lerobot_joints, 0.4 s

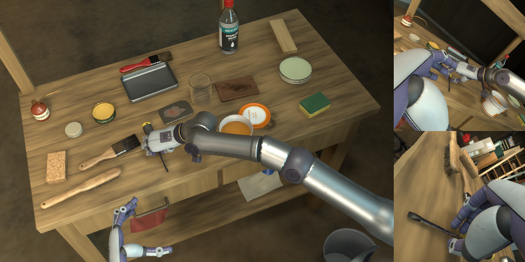R joints -17 68 39 -10 28 -39, 801 -37 20, 39 -10 -92, 65 74 19, 15, tips 16 35 136, 24 67 138, 5 67 138, -13 68 134. L joints 15 31 72 60 70 -25, 560 202 201, -19 -93 -31, -98 20 0, 106, tips 15 27 126, 30 -130 128, 5 -131 128, -19 -131 124. Camera 172 389 1143, 42 -41 -81, -76 -65 -7
{"right_j1.pos": -16.9, "right_j2.pos": 68.5, "right_j3.pos": 39.1, "right_j4.pos": -9.6, "right_j5.pos": 27.7, "right_j6.pos": -38.6, "right_grip.pos": 15, "right_thumb_x.pos": 16.0, "right_thumb_y.pos": 35.1, "right_thumb_z.pos": 136.5, "right_index_x.pos": 23.8, "right_index_y.pos": 66.6, "right_index_z.pos": 137.5, "right_middle_x.pos": 5.5, "right_middle_y.pos": 67.4, "right_middle_z.pos": 137.8, "right_ring_x.pos": -13.3, "right_ring_y.pos": 68.2, "right_ring_z.pos": 134.2, "left_j1.pos": 15.0, "left_j2.pos": 31.0, "left_j3.pos": 72.1, "left_j4.pos": 60.5, "left_j5.pos": 69.8, "left_j6.pos": -24.6, "left_grip.pos": 100, "left_thumb_x.pos": 15.1, "left_thumb_y.pos": 27.4, "left_thumb_z.pos": 126.3, "left_index_x.pos": 30.1, "left_index_y.pos": -130.3, "left_index_z.pos": 127.6, "left_middle_x.pos": 5.5, "left_middle_y.pos": -130.9, "left_middle_z.pos": 127.9, "left_ring_x.pos": -19.2, "left_ring_y.pos": -131.2, "left_ring_z.pos": 123.7}

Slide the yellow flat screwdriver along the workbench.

{"right_j1.pos": -16.8, "right_j2.pos": 68.6, "right_j3.pos": 39.3, "right_j4.pos": -9.6, "right_j5.pos": 27.5, "right_j6.pos": -38.5, "right_grip.pos": 5, "right_thumb_x.pos": 16.3, "right_thumb_y.pos": 40.1, "right_thumb_z.pos": 136.5, "right_index_x.pos": 23.6, "right_index_y.pos": 60.4, "right_index_z.pos": 137.7, "right_middle_x.pos": 5.5, "right_middle_y.pos": 59.5, "right_middle_z.pos": 137.8, "right_ring_x.pos": -12.7, "right_ring_y.pos": 66.6, "right_ring_z.pos": 134.1, "left_j1.pos": 15.0, "left_j2.pos": 31.0, "left_j3.pos": 72.1, "left_j4.pos": 60.4, "left_j5.pos": 69.8, "left_j6.pos": -24.6, "left_grip.pos": 100, "left_thumb_x.pos": 16.2, "left_thumb_y.pos": 28.2, "left_thumb_z.pos": 126.1, "left_index_x.pos": 30.1, "left_index_y.pos": -130.3, "left_index_z.pos": 127.5, "left_middle_x.pos": 5.5, "left_middle_y.pos": -130.5, "left_middle_z.pos": 128.2, "left_ring_x.pos": -19.1, "left_ring_y.pos": -131.8, "left_ring_z.pos": 124.3}
